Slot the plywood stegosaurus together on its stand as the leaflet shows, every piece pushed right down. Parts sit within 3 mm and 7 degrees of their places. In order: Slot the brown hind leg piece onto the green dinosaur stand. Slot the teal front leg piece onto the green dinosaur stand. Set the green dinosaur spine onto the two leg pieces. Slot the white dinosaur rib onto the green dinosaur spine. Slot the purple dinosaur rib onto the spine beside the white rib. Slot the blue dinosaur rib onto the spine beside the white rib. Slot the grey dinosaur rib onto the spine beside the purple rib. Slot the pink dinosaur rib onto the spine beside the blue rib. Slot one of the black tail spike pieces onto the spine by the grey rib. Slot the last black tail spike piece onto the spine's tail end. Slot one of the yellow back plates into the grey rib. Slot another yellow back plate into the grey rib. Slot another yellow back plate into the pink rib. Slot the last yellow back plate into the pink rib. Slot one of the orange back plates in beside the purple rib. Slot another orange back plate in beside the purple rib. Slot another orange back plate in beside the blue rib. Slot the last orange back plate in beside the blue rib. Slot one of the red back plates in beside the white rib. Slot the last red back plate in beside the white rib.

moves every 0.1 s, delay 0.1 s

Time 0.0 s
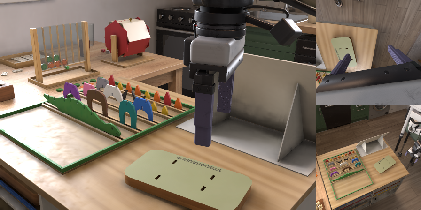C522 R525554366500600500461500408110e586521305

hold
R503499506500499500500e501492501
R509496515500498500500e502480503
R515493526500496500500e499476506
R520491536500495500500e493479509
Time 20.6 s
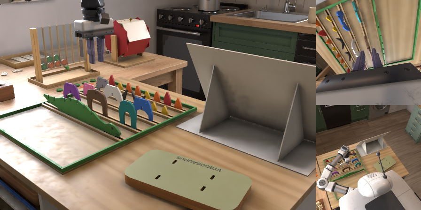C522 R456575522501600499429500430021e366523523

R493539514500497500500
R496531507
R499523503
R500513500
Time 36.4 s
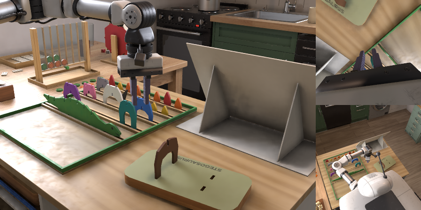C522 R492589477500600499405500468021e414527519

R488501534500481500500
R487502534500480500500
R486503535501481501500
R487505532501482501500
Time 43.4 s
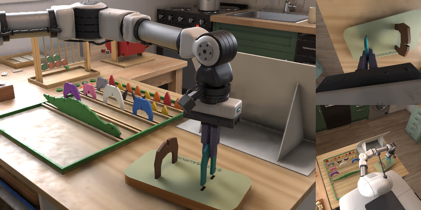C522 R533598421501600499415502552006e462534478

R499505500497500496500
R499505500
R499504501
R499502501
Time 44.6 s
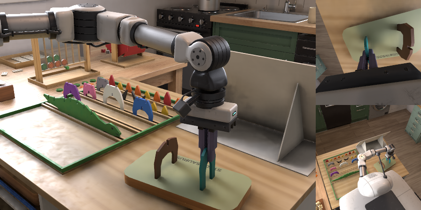C522 R532600421503600497415504552006e461535480

R501504500
hold
hold
hold
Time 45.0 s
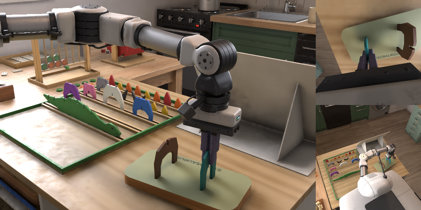C522 R533602421500600499415500552006e462536477

R500503500
R500505500
R500506500
R500504500500500500515
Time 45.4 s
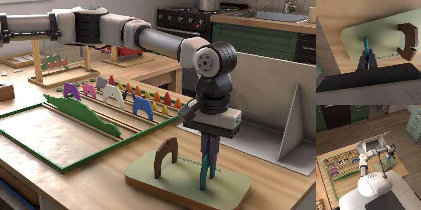C522 R533603421500600499415500552006e462536477

hold
hold
hold
hold
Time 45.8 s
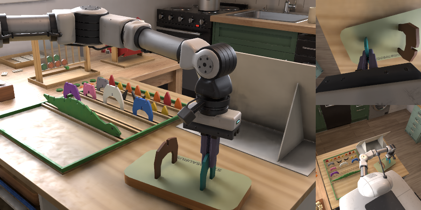C522 R533604421500600500415500552010e462537477

hold
R500498500
R500489500
R499480501
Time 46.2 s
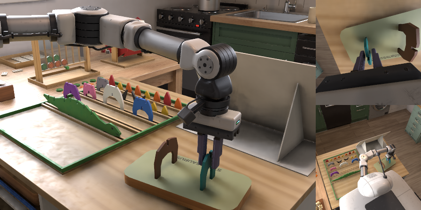C522 R533603421500600499415500552021e462537477

R497475503500499500500
R493476507500497500500
R483481518500493500500
R472487529500488500500
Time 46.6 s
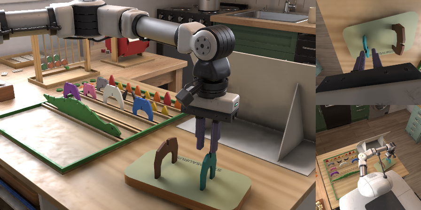C522 R531594423500600499413500550021e461532479

R463492538500485501500e470496543
R459494541500484501500e464497545
R458496542500483501500e461497543
R459496542500482501500e457497541
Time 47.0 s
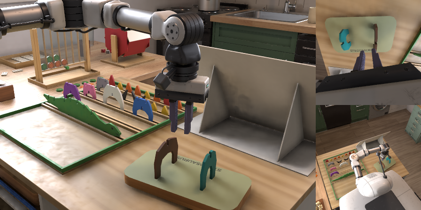C522 R516590438500600500405500530021e449530495

R459497542500482501500e455498538
R459498543500482501500e454499534
R458499543500483501500
R458502543500483501500
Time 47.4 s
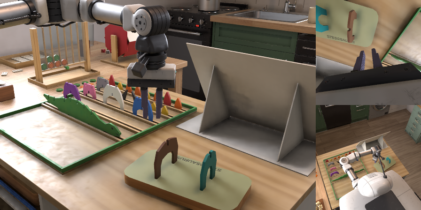C522 R499589456500600499400500505021e431528511

R458502543500482500500
R458501543501482500500
R457501543501483501500
R457502542500483501500
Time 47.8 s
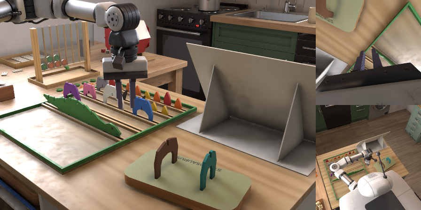C522 R481589473501600500402501481021e408528521

R457503542500482501500
R458504542500482501500
R459504542500483501500e442503501
R460505542500483500500e444505497
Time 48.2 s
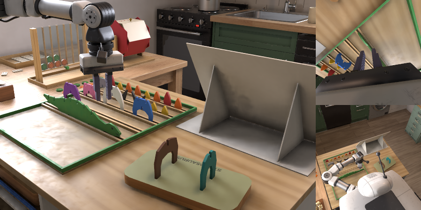C522 R463591490500600500410500457021e384527525

R461506542500483500500e445505494
R462507542500483500500
R463508538500484501500
R467508534500486501500
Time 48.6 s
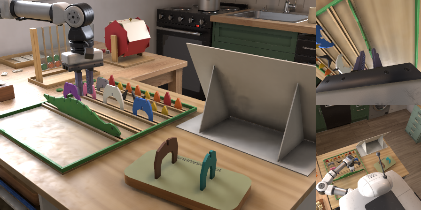C522 R447593507500600499423500436021e361529523

R475509526501490500500
R483509517501494500500
R492507508500497500500
R498505503
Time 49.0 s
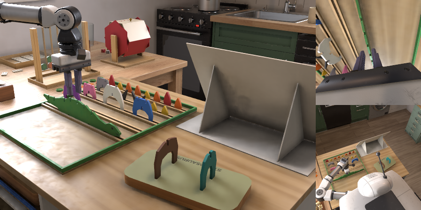C522 R438597516500600500432500427021e348530519

R500503500
hold
hold
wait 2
R499506500
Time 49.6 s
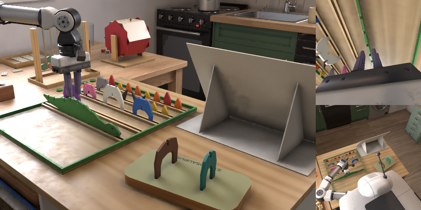C522 R438598517500600499432500427021e348531519

R499513500
R499519500
R499520501
R499518500
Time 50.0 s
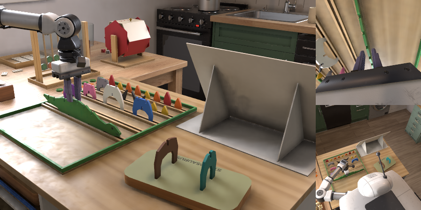C522 R437604517500600499432500427021e348533519

R499513500500500500497
R500508500500500500507
R500504500
hold
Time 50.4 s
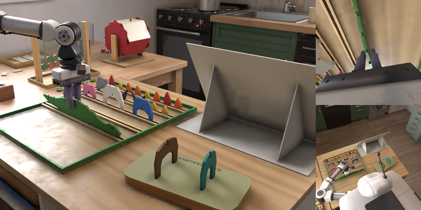C522 R437608517500600499432500427018e348536519

hold
R500500500500500500482
hold
hold
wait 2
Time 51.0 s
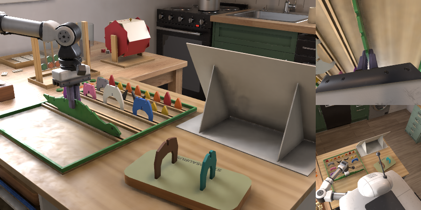C522 R437609517500600499432500427006e348536519

hold
R500495499
R501485499
R507475494500499500500
R516469484
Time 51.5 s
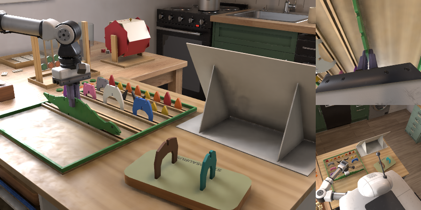C522 R437606517500600499432500427006e348535519

R526469472500498500500e529488509
R532471464500498500500e537491511
R536475460500498500500
R538479459500498500500
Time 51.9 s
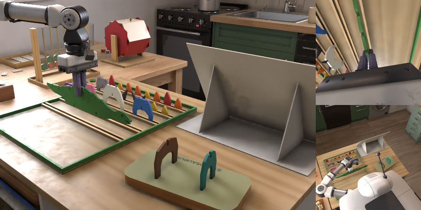C522 R447594507500600500434500425006e358530522

R540483459500497500500
R540485457500497500500
R540486456500497500500
R540486456499497500500
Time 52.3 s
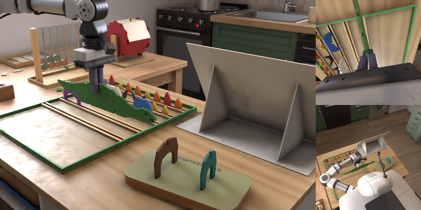C522 R463586490499600500437500422006e380525525

R539487457499497499500
R538490458500498499500
R538493458500498499500
R538494457500497500500
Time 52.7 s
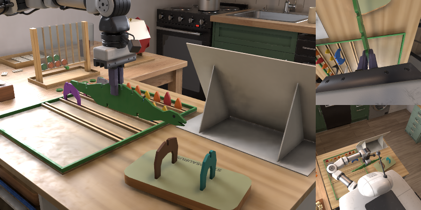C522 R479581472500600500440500420006e404521522

R538494456500497500500
R539494456500497499500
R541495456500497499500
R541498455
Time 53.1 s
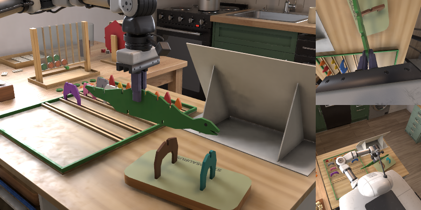C522 R495579454499600500444500417006e426519513

R539501456500498500500e545506464
R535504460499497499500e539508465
R529506468
R521507478500499499500
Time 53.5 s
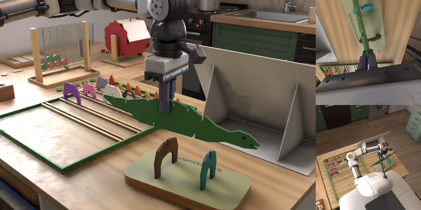C522 R511579436499600500447499415006e445520498

R512508487
R506507495
R502504499
R500502500
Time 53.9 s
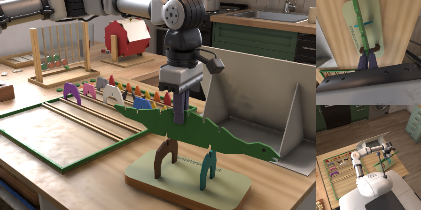C522 R517582430500600500448500415006e451522492

hold
hold
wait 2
R500501501500499500500
R499503501
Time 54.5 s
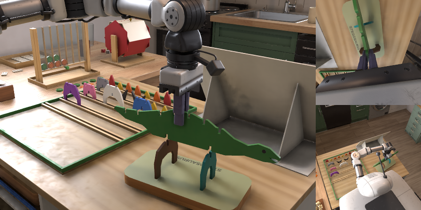C522 R517583430500600500448500415006e451522492

R499504502
R500505501
R500505501
R500506500
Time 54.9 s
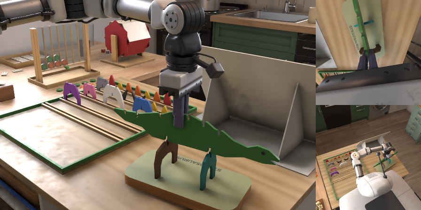C522 R517584431500600500448500414006e451523492

R500506501
R500505500
R500505500
R500505500
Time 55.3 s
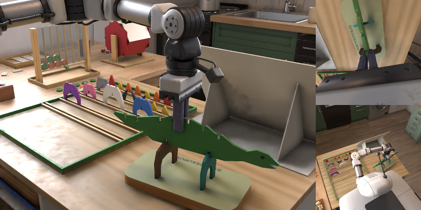C522 R517587431500600500448500414006e451524492

R500505500
R500504500
R500504500
R500504500
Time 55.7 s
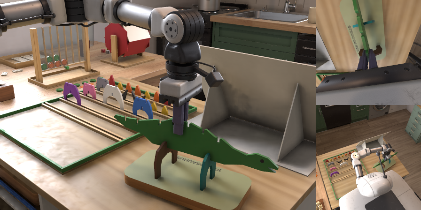C522 R517589431500600500448500414006e451525492

R500504500
hold
hold
hold
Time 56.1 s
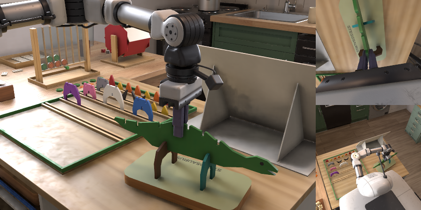C522 R517590431500600500448500414006e451526492

R500502501
R500505501500500500515
R500505501
hold
hold
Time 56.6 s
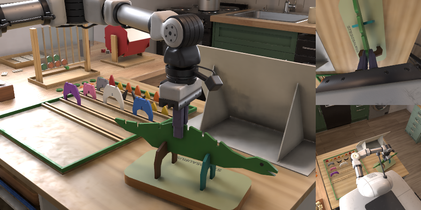C522 R517591431500600499448500415006e451526493

hold
hold
R500498500
R500490499
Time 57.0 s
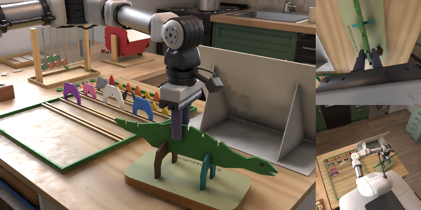C522 R517591431500600500448500414021e451526493

R500481500
R499475502
R497475507
R491480520500501500500
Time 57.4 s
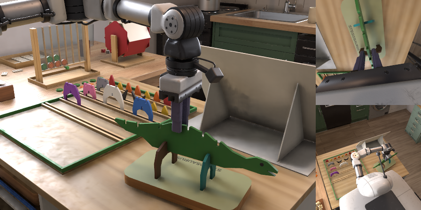C522 R517585431500600500448500414021e451523493

R484486534500502500500
R478491546500502500500
R475494551500502500500
R475496552500503501500
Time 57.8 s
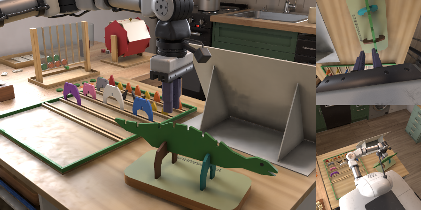C522 R511579443500600500447500415021e442520501

R476498551500503501500
R476501551500503501500
R476503551500502500500
R475505551500502500500
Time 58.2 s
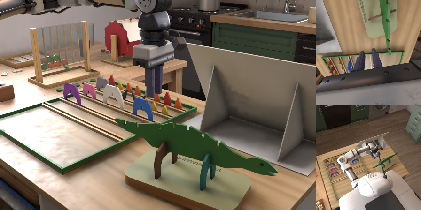C522 R501578465500600500443500418021e425519513

R476505551500503500500
R476506552e461510515
R476506554500502501500e460509513
R475507554500502501500
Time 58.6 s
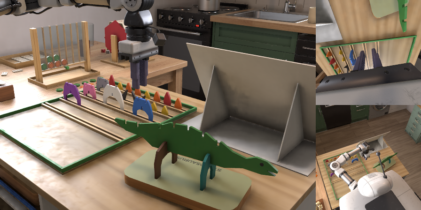C522 R491580486500600499440500420021e407522521

R475506553501503500500
R475506551501503500500
R475507551500503500500
R474509551500502500500
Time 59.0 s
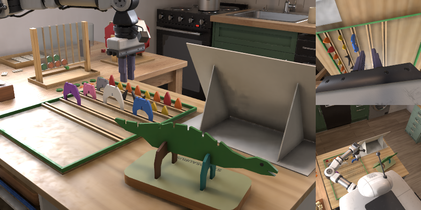C522 R480582507500600500437500422021e391524524

R474510552500502500500
R475511551500502501500
R477513550501503500500
R479515544501503500500
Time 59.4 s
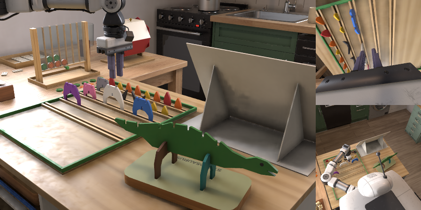C522 R469586529500600499435499424021e379527525

R481516537
R488516526500501500500
R493514515
R497510506
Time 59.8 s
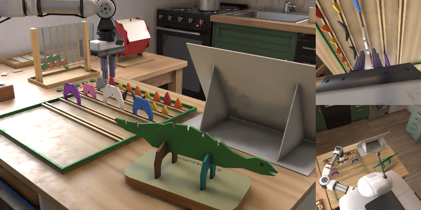C522 R462593544500600499433500426021e374530525

R499506502
hold
hold
hold
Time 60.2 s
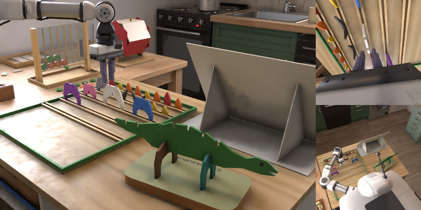C522 R461596546500600499432500426021e373532525

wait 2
R501509500
R502518500
R502522499
R500518499500500500496
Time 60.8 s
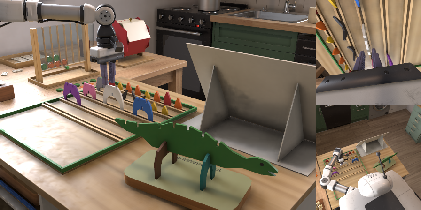C522 R461599546500600500432500426021e374533525

R500511500
R500505500
R500502500500500500507
hold
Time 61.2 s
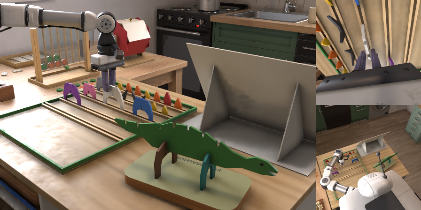C522 R462604545500600500432500426017e374536525

R500500500500500500483
hold
hold
hold
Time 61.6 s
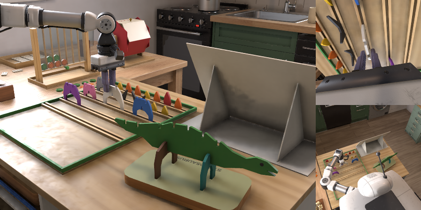C522 R462604545500600500432500426013e374536525

hold
hold
R500499500
R500491499
R501481498
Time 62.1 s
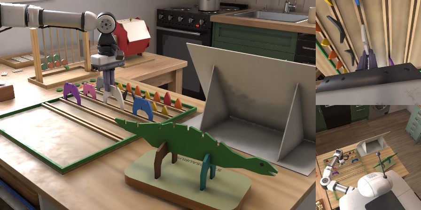C522 R462604545500600500432500426005e374536525

R505469491500503500500
R511462482500506500500e506484500
R516460472500510501500e512483500
R519463465500512501500
